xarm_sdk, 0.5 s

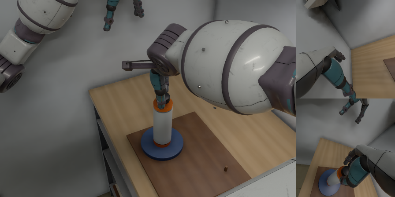R 659 81 225, 1 -2 -100, 70 71 -1, 47, tips 21 24 153, 30 91 154, 6 92 154. L 761 347 341, 0 0 -100, -100 0 0, 119, tips 21 13 152, 30 -130 154, 6 -130 154. Camera 192 -350 767, 52 54 -66, 71 -71 -2
right.set_servo_cartesian([658.9, 81.4, 225.3, -179.7, 0.9, 135.4])
right.set_gripper_position(334)
right.move_thumb(21.4, 24.2, 153.0)
right.move_index(30.2, 90.9, 154.3)
right.move_middle(5.6, 91.8, 153.8)
left.set_servo_cartesian([761.1, 347.0, 340.7, 180.0, 0.0, -90.0])
left.set_gripper_position(850)
left.move_thumb(21.3, 13.5, 151.9)
left.move_index(30.0, -129.6, 153.6)
left.move_middle(5.8, -130.1, 154.5)

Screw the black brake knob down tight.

right.set_servo_cartesian([659.6, 79.4, 225.7, -179.8, 0.1, 168.4])
right.set_gripper_position(335)
right.move_thumb(21.7, 24.0, 153.0)
right.move_index(30.2, 90.3, 154.2)
right.move_middle(5.6, 92.5, 153.8)
left.set_servo_cartesian([761.6, 347.0, 341.1, 180.0, 0.0, -90.0])
